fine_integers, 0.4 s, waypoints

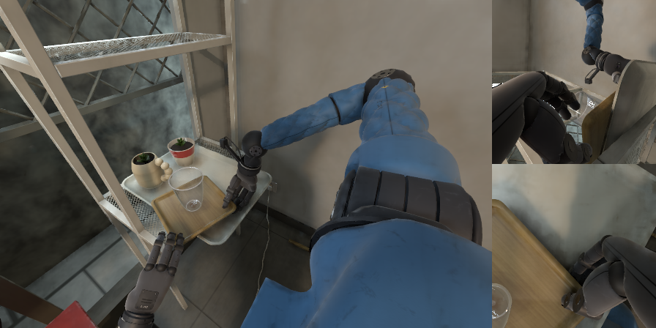R 432 -386 729, 19 71 -67, -1 -69 -73, 9, tips 16 32 124, 25 60 125, 6 55 125, -13 54 122. L 466 -192 742, 58 -80 -11, 33 36 -87, 48, tips 17 -13 122, 27 -80 125, 6 -75 125, -15 -73 121. Camera 172 -75 1209, 42 -66 -62, -85 -53 0
43162,-38589,72861,-23177,1079,-2182,881,1634,3180,12376,2463,5961,12474,560,5460,12472,-1318,5396,12159,46606,-19152,74159,-1239,19200,-14540,4782,1654,-1282,12236,2652,-7958,12479,560,-7469,12478,-1494,-7329,12104

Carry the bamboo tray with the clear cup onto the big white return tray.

43009,-40105,72894,-23189,1146,-2270,0,1630,3800,12237,2464,5656,12347,560,5071,12262,-1318,4996,11959,43449,-15264,75960,-1285,19091,-14590,4450,1654,-1582,12336,2652,-7658,12479,560,-7713,12514,-1531,-7720,12059
